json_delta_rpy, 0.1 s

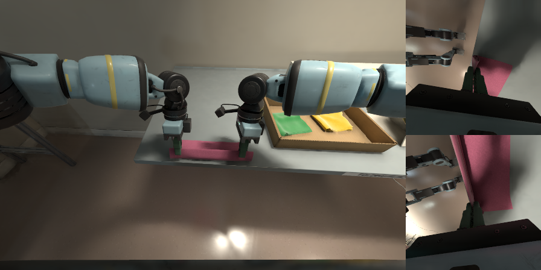R 485 -130 39, -32 2 -95, 95 -6 -32, 4. L 495 81 39, -31 1 -95, 95 -6 -32, 4. Base. Head 0 49. Camera 215 0 435, 66 0 -75, 0 -100 0

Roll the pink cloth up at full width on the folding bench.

{"right": {"position": {"x": 2.0, "y": -0.2, "z": -1.4}, "rotation": {"roll": 0.1, "pitch": 3.2, "yaw": 0.0}, "grip": 0.01}, "left": {"position": {"x": 1.9, "y": -0.2, "z": -1.3}, "rotation": {"roll": 0.1, "pitch": 3.1, "yaw": 0.0}, "grip": 0.01}}
